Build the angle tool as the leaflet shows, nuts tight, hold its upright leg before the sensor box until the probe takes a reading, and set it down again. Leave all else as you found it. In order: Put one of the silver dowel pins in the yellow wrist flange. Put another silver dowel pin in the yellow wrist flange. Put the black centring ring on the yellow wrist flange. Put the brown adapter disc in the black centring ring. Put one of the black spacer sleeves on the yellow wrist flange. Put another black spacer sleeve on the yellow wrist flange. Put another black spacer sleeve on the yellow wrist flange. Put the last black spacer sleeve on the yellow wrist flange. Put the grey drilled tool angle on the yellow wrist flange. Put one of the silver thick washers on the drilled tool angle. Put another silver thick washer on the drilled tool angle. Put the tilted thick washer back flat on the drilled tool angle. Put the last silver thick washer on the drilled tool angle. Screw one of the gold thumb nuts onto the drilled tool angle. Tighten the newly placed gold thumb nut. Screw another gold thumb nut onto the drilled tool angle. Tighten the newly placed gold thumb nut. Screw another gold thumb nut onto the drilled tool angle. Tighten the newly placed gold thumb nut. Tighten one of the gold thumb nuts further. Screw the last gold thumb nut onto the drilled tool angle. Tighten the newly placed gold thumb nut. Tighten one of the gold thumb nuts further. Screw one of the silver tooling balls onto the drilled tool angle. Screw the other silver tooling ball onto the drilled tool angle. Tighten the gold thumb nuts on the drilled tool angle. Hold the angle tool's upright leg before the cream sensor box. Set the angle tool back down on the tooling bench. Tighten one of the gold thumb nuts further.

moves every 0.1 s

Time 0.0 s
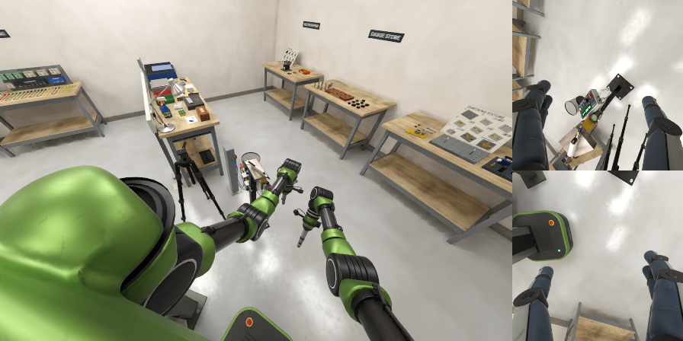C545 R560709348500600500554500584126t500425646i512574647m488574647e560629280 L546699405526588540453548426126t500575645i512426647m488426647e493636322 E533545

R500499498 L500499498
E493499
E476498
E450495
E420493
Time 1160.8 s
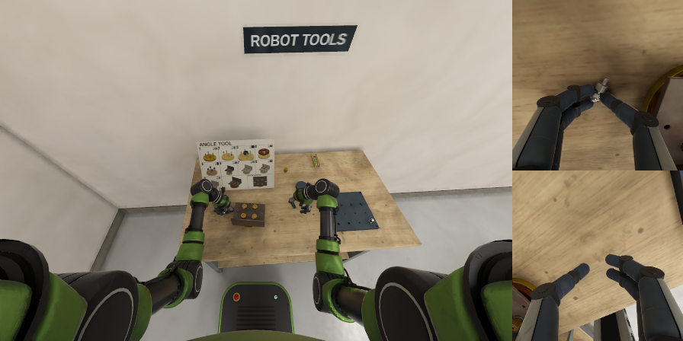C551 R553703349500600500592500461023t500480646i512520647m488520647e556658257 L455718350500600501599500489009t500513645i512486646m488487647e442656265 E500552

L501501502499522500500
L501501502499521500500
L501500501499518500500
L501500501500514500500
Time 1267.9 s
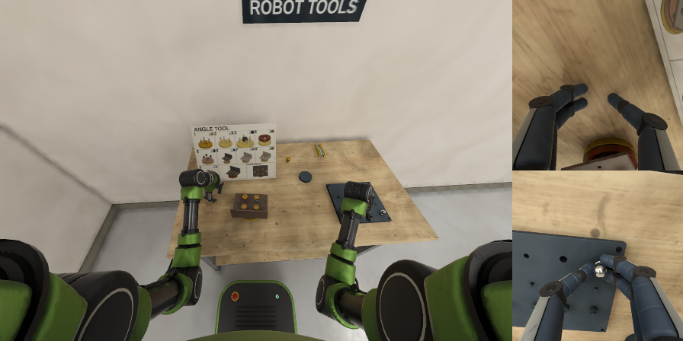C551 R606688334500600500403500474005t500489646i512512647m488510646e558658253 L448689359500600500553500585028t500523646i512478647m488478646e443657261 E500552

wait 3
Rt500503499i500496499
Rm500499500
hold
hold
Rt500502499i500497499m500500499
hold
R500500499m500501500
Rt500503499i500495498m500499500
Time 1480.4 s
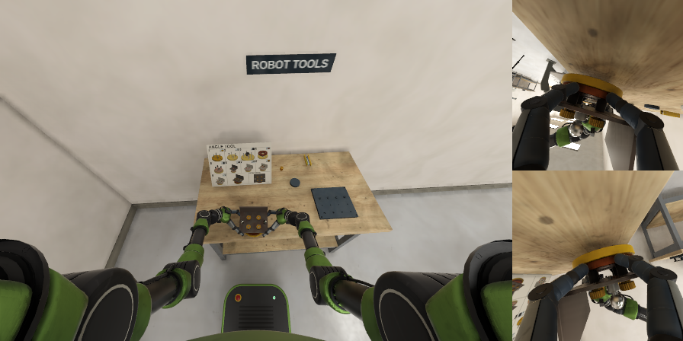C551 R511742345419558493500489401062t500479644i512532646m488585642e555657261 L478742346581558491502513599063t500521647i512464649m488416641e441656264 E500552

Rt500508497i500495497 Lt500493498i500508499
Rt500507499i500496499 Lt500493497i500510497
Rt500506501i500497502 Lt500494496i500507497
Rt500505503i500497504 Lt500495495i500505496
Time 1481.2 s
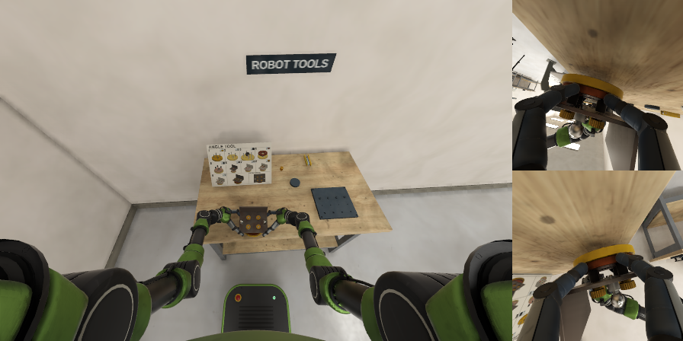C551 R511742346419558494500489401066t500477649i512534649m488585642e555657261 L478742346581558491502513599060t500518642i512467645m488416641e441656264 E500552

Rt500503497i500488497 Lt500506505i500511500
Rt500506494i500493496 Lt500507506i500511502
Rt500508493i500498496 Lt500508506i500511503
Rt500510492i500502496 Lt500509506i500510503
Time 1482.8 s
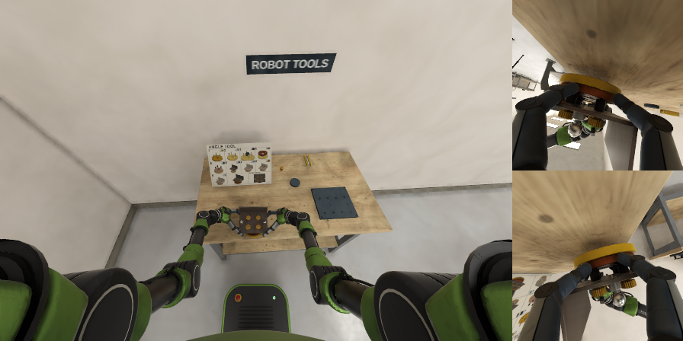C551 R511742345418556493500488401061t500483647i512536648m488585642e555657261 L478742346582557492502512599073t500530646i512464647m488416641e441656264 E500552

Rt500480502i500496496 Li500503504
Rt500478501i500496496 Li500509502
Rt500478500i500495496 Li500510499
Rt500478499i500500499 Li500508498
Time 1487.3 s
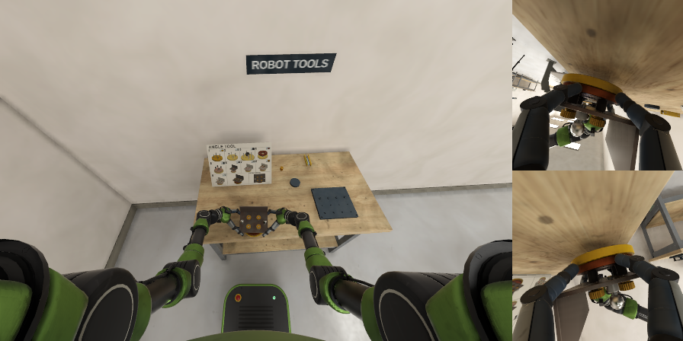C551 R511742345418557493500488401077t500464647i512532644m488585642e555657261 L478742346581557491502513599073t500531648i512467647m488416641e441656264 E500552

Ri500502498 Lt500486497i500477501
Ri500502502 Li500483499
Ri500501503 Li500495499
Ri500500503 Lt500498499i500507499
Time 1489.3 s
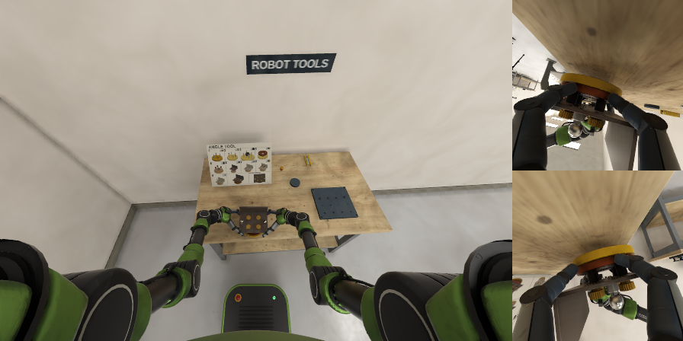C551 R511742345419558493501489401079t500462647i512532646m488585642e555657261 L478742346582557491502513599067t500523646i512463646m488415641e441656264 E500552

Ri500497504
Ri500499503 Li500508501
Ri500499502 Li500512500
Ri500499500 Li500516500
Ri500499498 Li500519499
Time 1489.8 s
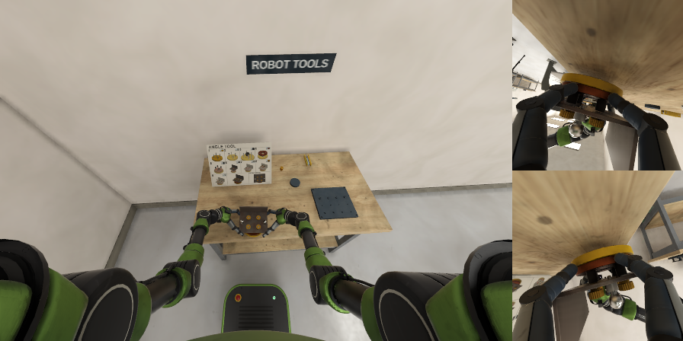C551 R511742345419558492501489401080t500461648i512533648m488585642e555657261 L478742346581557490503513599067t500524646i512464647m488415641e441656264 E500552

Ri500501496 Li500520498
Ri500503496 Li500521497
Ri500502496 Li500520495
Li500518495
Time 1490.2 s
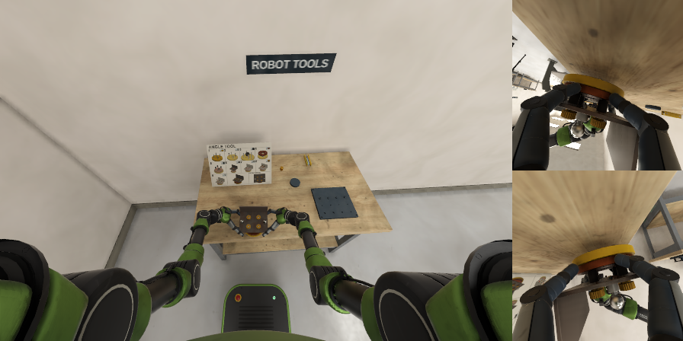C551 R511742345419558493500489401078t500463647i512532645m488585642e555657261 L478742345581557490503514599066t500525646i512468647m488415641e441656264 E500552

Ri500504501 Li500516495
Ri500505504 Li500513496
Ri500500504 Lt500492499i500510496
Ri500498504 Lt500489498i500507498
Ri500498504 Lt500485498i500504500
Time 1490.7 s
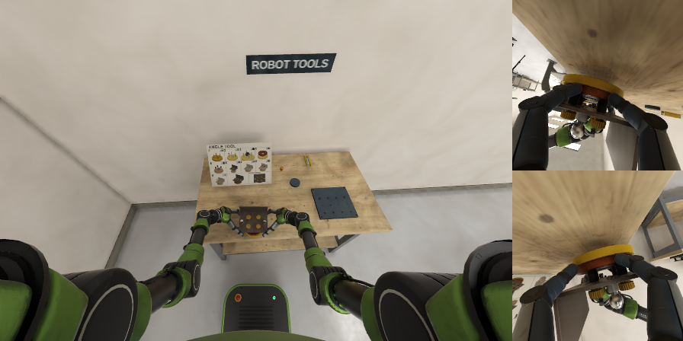C551 R511742345418557493500489401079t500463647i512533646m488585642e555657261 L478742346581558490502513599064t500523646i512469645m488415641e441656264 E500552

Lt500484497i500503501
Lt500483496i500503502
Ri500497500 Lt500485495i500504503
Ri500495498 Lt500489495
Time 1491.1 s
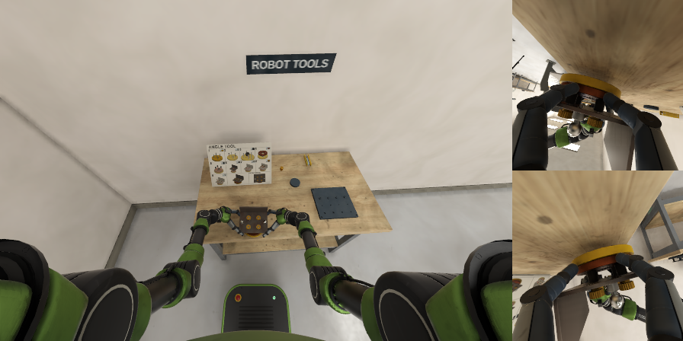C551 R511742345419558492501489401079t500463647i512534648m488585642e555657261 L478742346581558491502513599058t500516646i512465647m488415641e441656264 E500552

Ri500495496 Lt500494495i500507502
Lt500501496i500509500
Ri500493496 Lt500506501i500510499
Ri500490497 Lt500512504i500509497
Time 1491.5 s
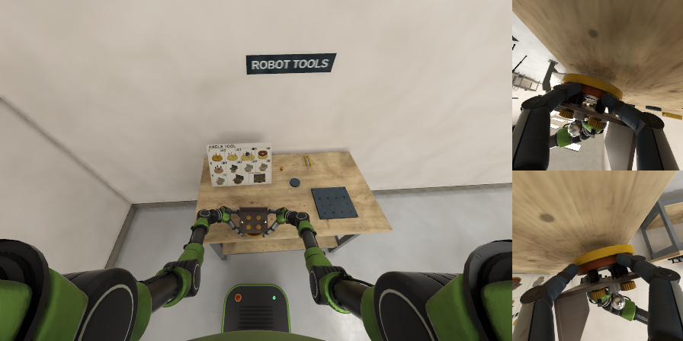C551 R511742345419558492502490401079t500463647i512534645m488585642e555657261 L478742346581558489503514599056t500515642i512469648m488415641e441656265 E500552

Ri500489498 Lt500507504i500507496
Ri500490501 Lt500503502i500502496
Ri500490503 Lt500499500i500497497
Li500494501
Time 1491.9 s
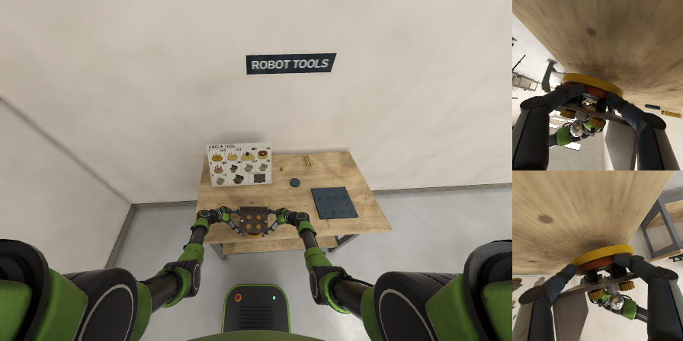C551 R511742345419557493501489401080t500461647i512532646m488585642e555657261 L478742346581557490503513599060t500522646i512474643m488415641e441656264 E500552

Ri500491503 Li500494503
Ri500493503 Li500494503
Ri500495502 Li500492504
Ri500497500 Li500490504
Ri500499498 Li500488504
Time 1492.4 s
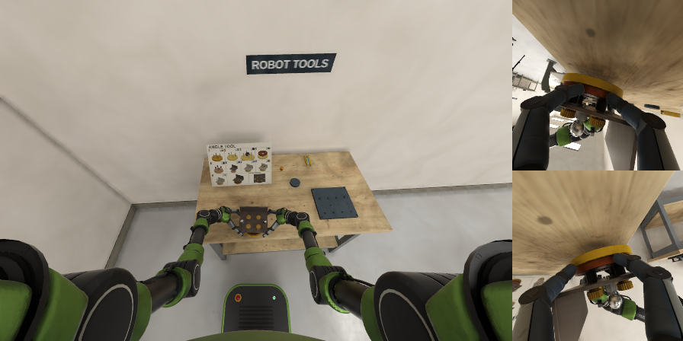C551 R511742345419558492502488401080t500461647i512531648m488585642e555657261 L478742346581558491502513599060t500521646i512473645m488415641e441656264 E500552

Rt500513499i500501497 Li500485503
Rt500516498i500503496 Li500483503
Rt500514498i500502496 Li500480502
Rt500510499i500498497 Li500479502
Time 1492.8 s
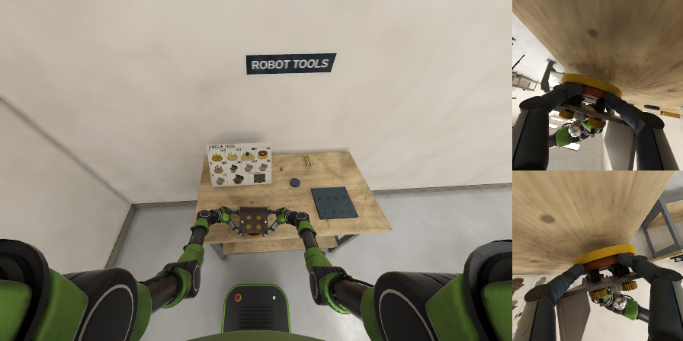C551 R511742346419558494500489401071t500473646i512537645m488585642e555657261 L478742346581558491502513599059t500519645i512470646m488415641e441656264 E500552

Ri500493499 Li500479501
Ri500488502
Ri500489504 Li500482501
Ri500490504 Li500487501
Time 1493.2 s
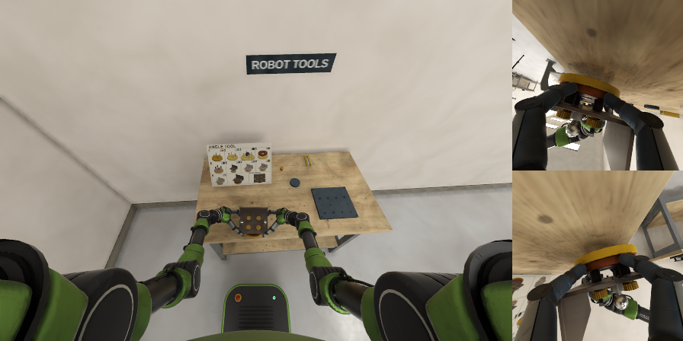C551 R511742345418557493500489401070t500475646i512538646m488585641e555657261 L478742346581558491502513599062t500518645i512462647m488414641e441656264 E500552

Ri500490504 Li500493501m500501501
Ri500486502 Li500499501
Ri500481500 Li500505500
Ri500479498 Li500505500
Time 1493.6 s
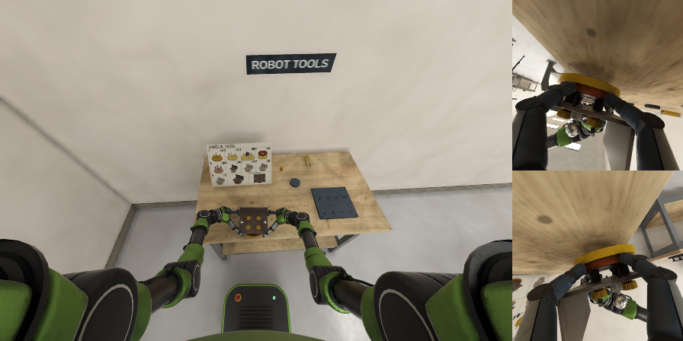C551 R511742345419557492501488401071t500475646i512540649m488585642e555657261 L478742346581558491502512599064t500519645i512461648m488415641e441656264 E500552

hold
Li500504500
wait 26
Rt500508498
Rt500512497
Rt500516495
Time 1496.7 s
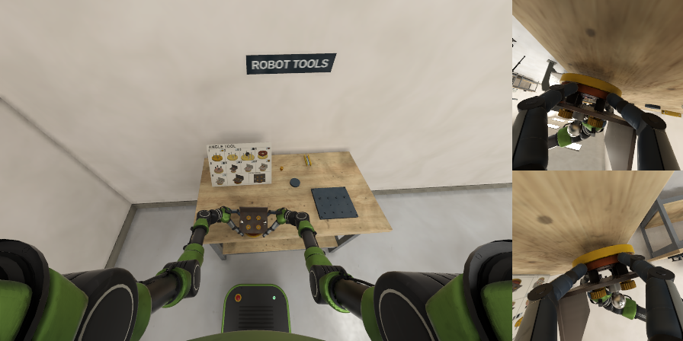C551 R511742345419558492501488401067t500477646i512538649m488585642e555657262 L478742346581558491503512599065t500522646i512463648m488415642e441656264 E500552

Rt500518494
Rt500519494
Rt500519494
Rt500517495
Rt500514497
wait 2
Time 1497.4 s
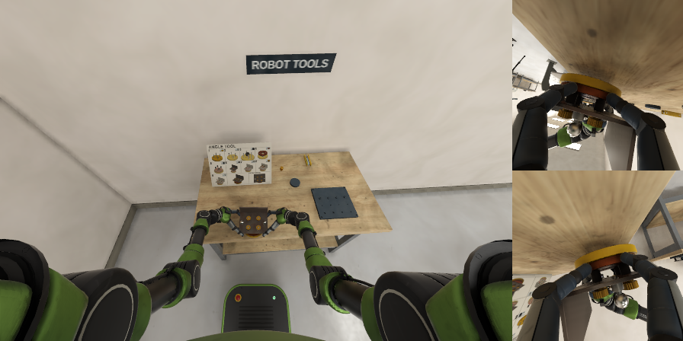C551 R511742345419558493500488401063t500483645i512541649m488585641e555657261 L478742346581558491503512599065t500521646i512463648m488415642e441656264 E500552

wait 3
Rt500493500
Rt500490500
Rt500487500
Rt500492500
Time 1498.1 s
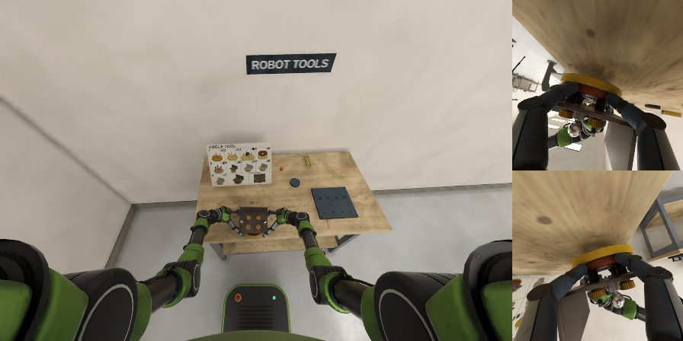C551 R511742345419558492502488401067t500475645i512533650m488585642e555657261 L478742346581558491503512599065t500522646i512464648m488415642e441656264 E500552

Rt500501500
Rt500506500
Rt500507500
hold
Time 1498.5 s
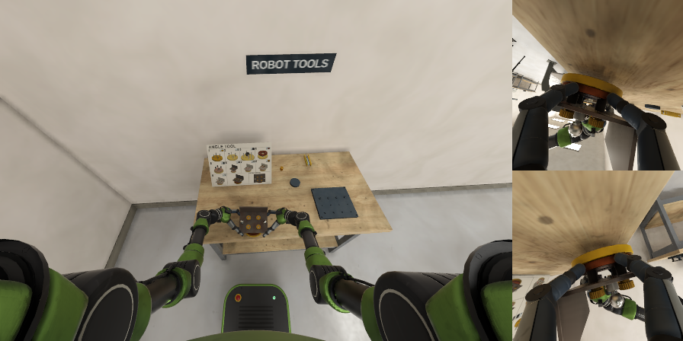C551 R511742345419558492501488401068t500474646i512533649m488585642e555657262 L478742346581558491503512599065t500522646i512465648m488415642e441656264 E500552

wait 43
Rt500506499
Rt500509498
Rt500512497
Rt500514497
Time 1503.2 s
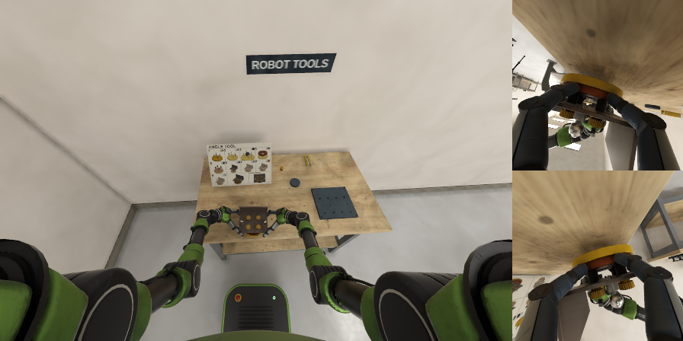C551 R511742345419558492501488401064t500478646i512533649m488585642e555657261 L478742346581558490503513599065t500522646i512465648m488415642e441656264 E500552

Rt500516496
Rt500516495
hold
hold
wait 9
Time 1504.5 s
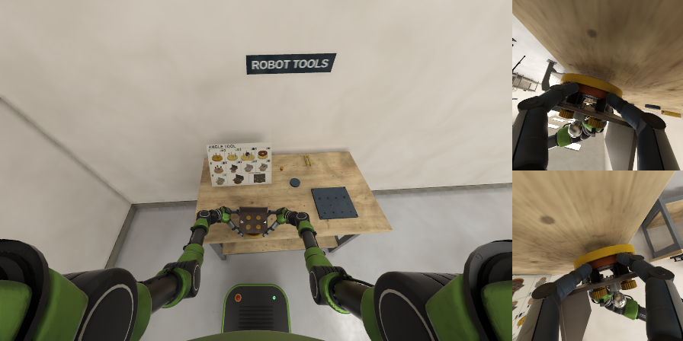C551 R511742345419558493500488401060t500484644i512536649m488585642e555657261 L478742346581558490503513599064t500521646i512464647m488415642e441656264 E500552

Rt500494502
Rt500492502
Rt500493502
R494496500t500492502
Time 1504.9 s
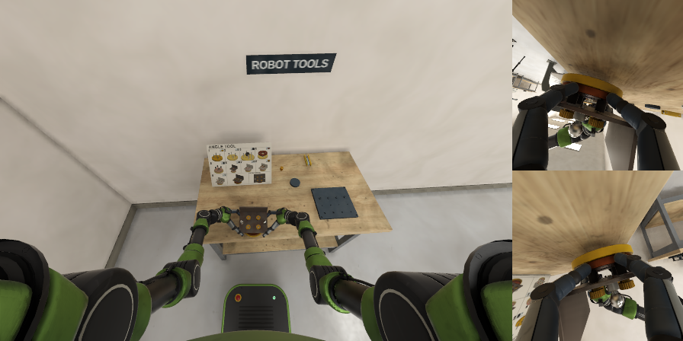C551 R511742345419557492501488401060t500482644i512532649m488585642e555657261 L478742346581558491503512599064t500522646i512465648m488415642e441656264 E500552

Rt500491503
Rt500489504
Rt500488505
Rt500487505 Lt500498500
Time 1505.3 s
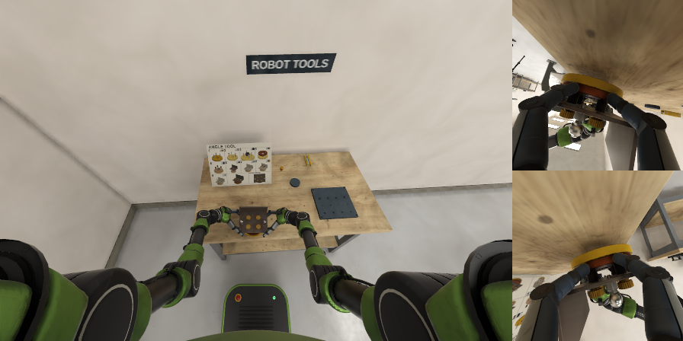C551 R511742345418557492501488401060t500480645i512530649m488585642e555657262 L478742346581558491503512599065t500522646i512465648m488415642e441656264 E500552

Lt500497500
Rt500486505 Lt500496499
Rt500485504 Lt500494499
Lt500493499
Rt500484503 Lt500493499
Rt500485502 Lt500493498
Rt500485501 Lt500493498
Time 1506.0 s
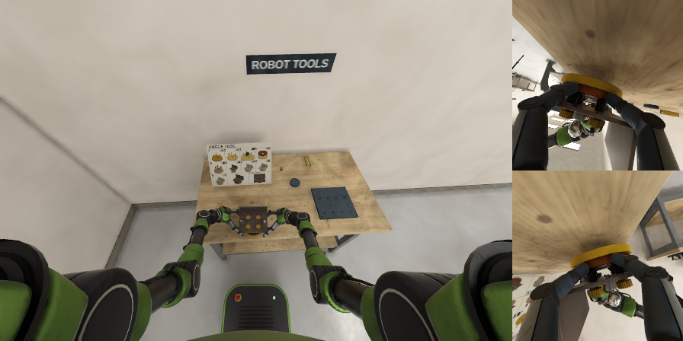C551 R511742345418556492502488401061t500478646i512527649m488585642e555657262 L478742346581558491502512599064t500521646i512464648m488415642e441656264 E500552

Rt500486501
Rt500489500
Rt500492501
Rt500495501 Lt500493497
Rt500499502
Rt500502502
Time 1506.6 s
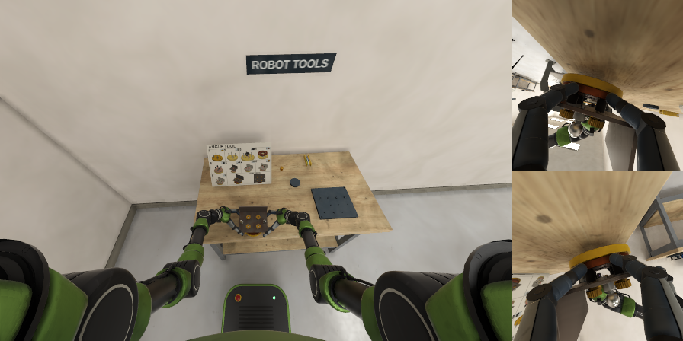C551 R511742345418556491502488401062t500476645i512525648m488585642e555657262 L478742346581558491502512599064t500521645i512465648m488415642e441656264 E500552

Rt500504502 Lt500493498
Rt500505502 Lt500494499
Rt500504501 Lt500495500
Rt500503500 Lt500496501
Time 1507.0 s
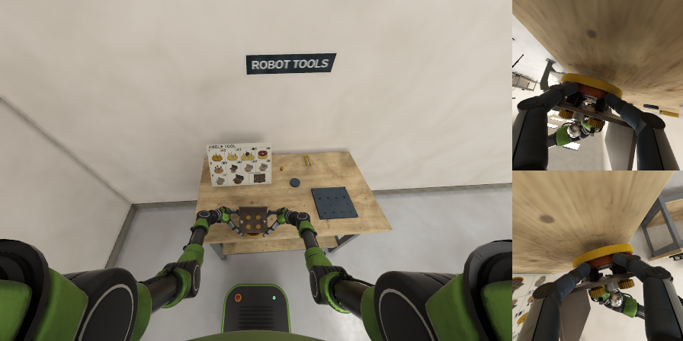C551 R511742345418557493500489401060t500481647i512531648m488585642e555657261 L478742346581557491501513599062t500519645i512463648m488415642e441656264 E500552

Rt500501499 Lt500498501
Rt500499497 Lt500501502
Rt500498496 Lt500503502
Rt500497496 Lt500503501
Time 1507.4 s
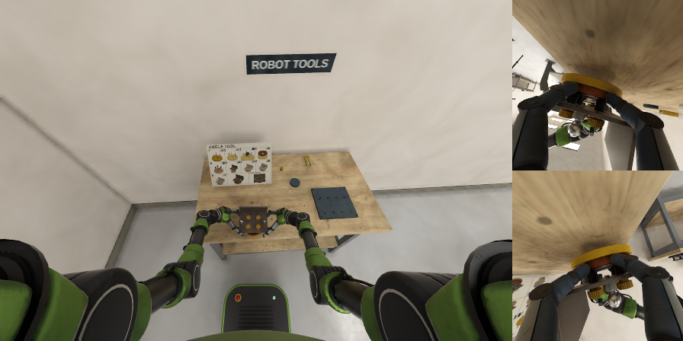C551 R511742345418557492501488401059t500480644i512527648m488585642e555657261 L478742346581558492502512599065t500522647i512464648m488415642e441656264 E500552

Rt500498499 Lt500502500
Rt500499501 Lt500500498
Rt500500502 Lt500497497
Rt500501502 Lt500494496
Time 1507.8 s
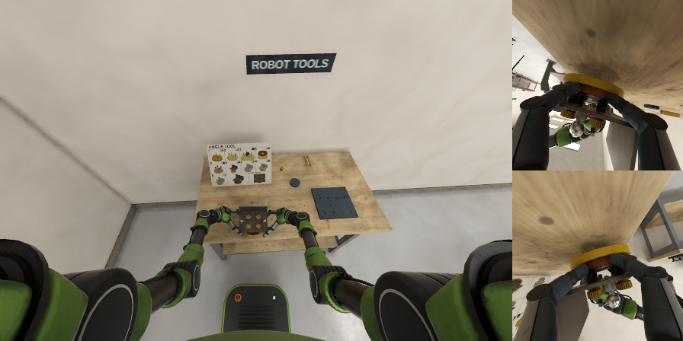C551 R511742345419558492501488401060t500478644i512526648m488585642e555657261 L478742346581558491502513599065t500523645i512467648m488415642e441656264 E500552

Lt500492496
Lt500491497
Lt500492499
R493496500501502500500 L507496499501499500500t500493501
R493495500 L506496498t500496503
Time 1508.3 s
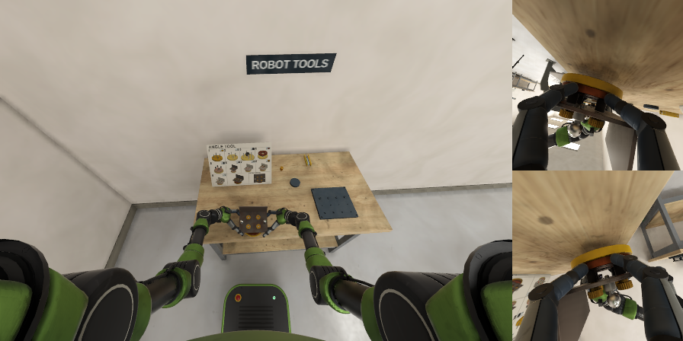C551 R511742345419558493501488401061t500478646i512527648m488585642e555657261 L478742346581558491501513599061t500518644i512463648m488415642e441656264 E500552

R494494500503502499500 L506495497502499500500t500499504
R494493500503501499500 L505495497502500500500t500502504
R494493500504501499500 L505494496503500500500t500503503
R495493500504501500500 L505494497503500500500t500502500
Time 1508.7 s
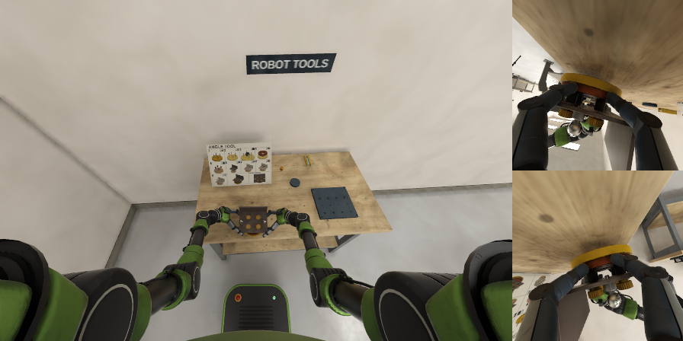C551 R511742345419558494500491400061t500478645i512527648m488585642e555657260 L478742346581558494501510600066t500522648i512463648m488415642e441656263 E500552

R496493500505501500500 L505495497503500500500t500500497i500504500
R497493500505501500500t500503500 L505494498503500500500t500497494i500504500
Rt500504500 L505494499503500500500t500497493
R497494500503502500500t500505500 L504494499503499501500t500495493
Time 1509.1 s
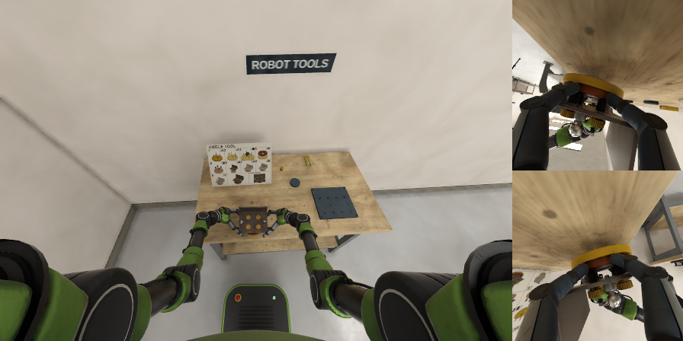C551 R511741345419558496501495400061t500478646i512527648m488585642e555657258 L478741346582558495502507600064t500521645i512466648m488415642e441657261 E500552

R497494499502502500500t500506499 Lt500497497
Rt500507498 Lt500500502
R496495499501501500500t500506497 L503495499t500502504
L503495499501499500500t500502504i500503500
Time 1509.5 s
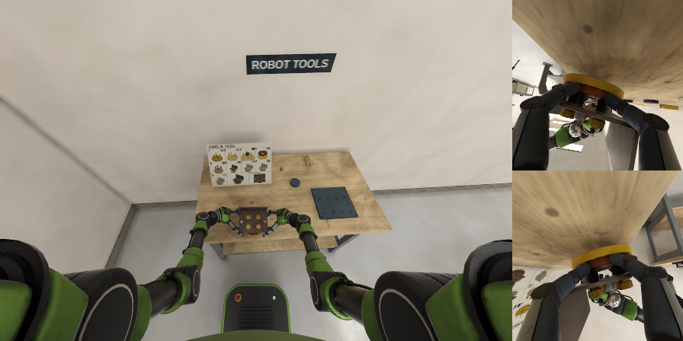C551 R511741345419558498500497400058t500481645i512526648m488585642e555657257 L478741346581558496502505600062t500520643i512466648m488415642e441657260 E500552

Rt500501499 Li500504500
Rt500499500
Rt500498501 Li500504500
Li500504500
Li500505500
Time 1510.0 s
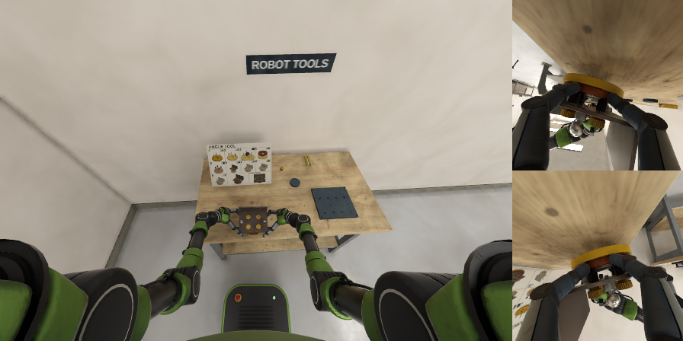C551 R511741345419558498500497400058t500479646i512525648m488585642e555657258 L478741346581558496501504600065t500523645i512466649m488415642e441657260 E500552

hold
hold
hold
Li500505500
hold
hold
Li500505500
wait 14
Lt500496500
Lt500494500
Lt500492500
Lt500491499
Lt500491498
Lt500491497
Lt500491496
Lt500492495i500506500
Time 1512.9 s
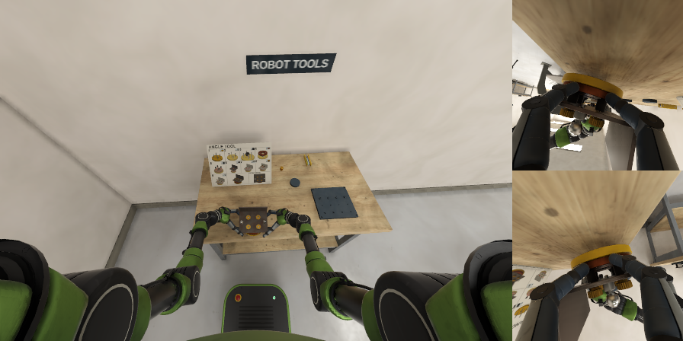C551 R511741345419558498501497400059t500479646i512524648m488585642e555657257 L478741346581558497501505600062t500519645i512465649m488415642e441657260 E500552

hold
Lt500495497
Lt500499500
Lt500503502
hold
Lt500503502
Lt500504503
Lt500506504
Lt500508505
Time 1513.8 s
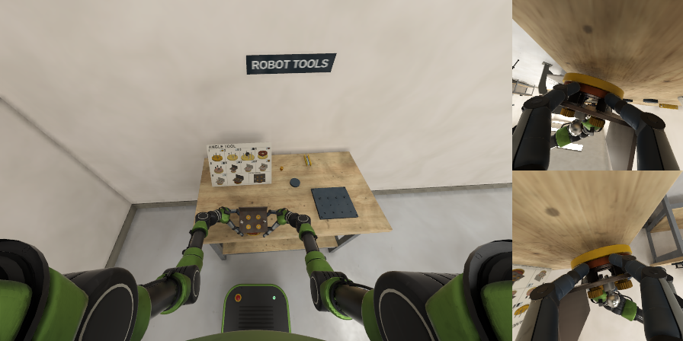C551 R512741345419558498501498400058t500479646i512524648m488585642e555657258 L478740346581558496502505600061t500519645i512466650m488415642e441657260 E500552

Lt500510505
Lt500512505
Lt500514504
Lt500516503
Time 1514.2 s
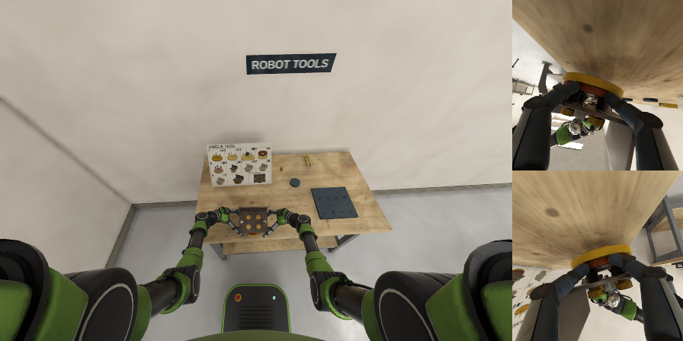C551 R512741345419558498501498400058t500479646i512524648m488585642e555657258 L478740346582557496502505600061t500519646i512466650m488415642e441657260 E500552

Lt500517502
Lt500517502
Lt500516501i500504500
hold
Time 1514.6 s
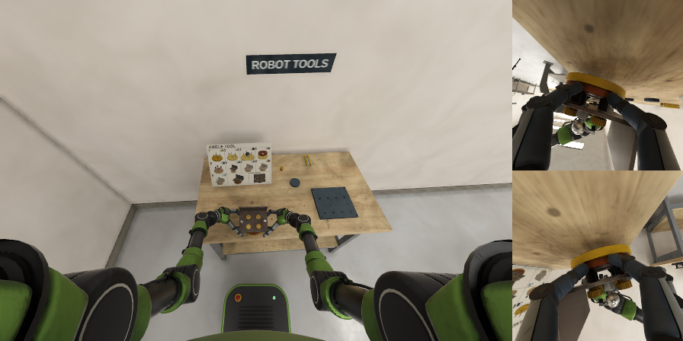C551 R512741345419558498501498400059t500478646i512523648m488585642e555657258 L478740345582557495503505600063t500523646i512470650m488415642e441657261 E500552

Lt500512502
Lt500508502
Lt500504503
Lt500501503
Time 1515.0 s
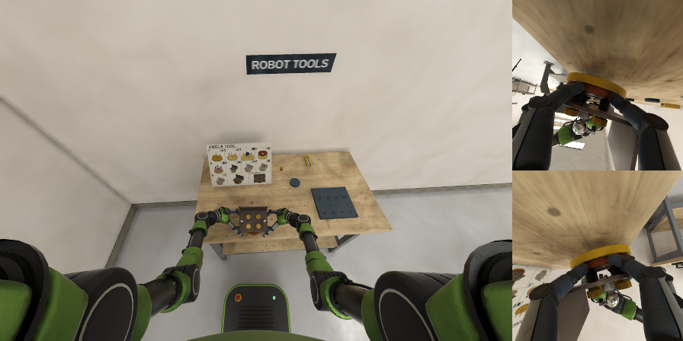C551 R512741345419558498500498400059t500478646i512523648m488585642e555657258 L477740346582557495503505600066t500526647i512472650m488415642e441657261 E500552

Lt500497502
Lt500494499
R495495499500501500500 Lt500495498
hold
Lt500497498
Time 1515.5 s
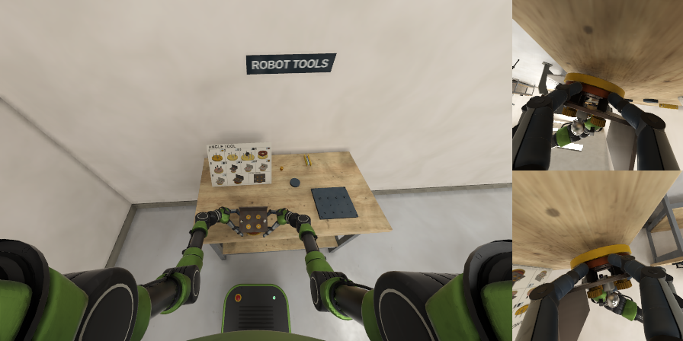C551 R512741345419558498500498400059t500478646i512523648m488585642e555657257 L477741346582558496502505600064t500524647i512469650m488415642e441657260 E500552

hold
Lt500497499
Lt500496498
Lt500494498
Lt500493498
hold
Lt500494499
L505496498501499500500
Lt500496500
Lt500498501
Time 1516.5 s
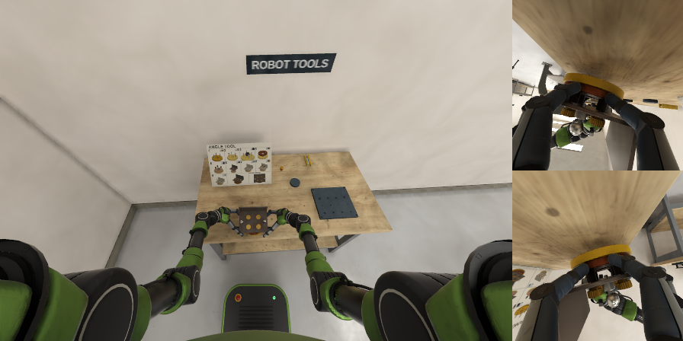C551 R512741345419558498501498400058t500479646i512523648m488585642e555657257 L478741346581558496501505600060t500519645i512468650m488415642e441657260 E500552

Lt500499501
Lt500501501
Lt500501500
Lt500501499
Lt500500498
Lt500499497
Lt500498497
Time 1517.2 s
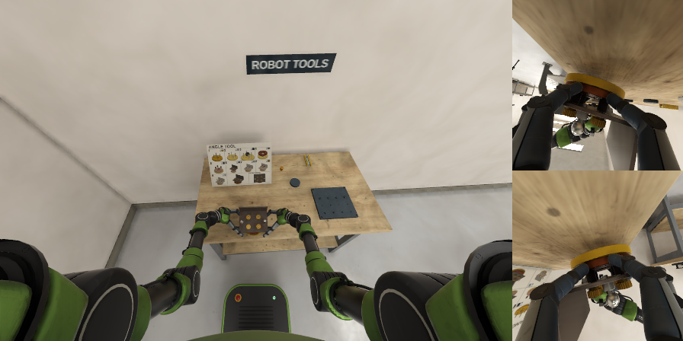C551 R512741345419559498501498400058t500479646i512523648m488585642e555657257 L478741346581558496502505600062t500521645i512470650m488415642e441657260 E500552

L504496500t500498499
hold
Lt500500502
hold
hold
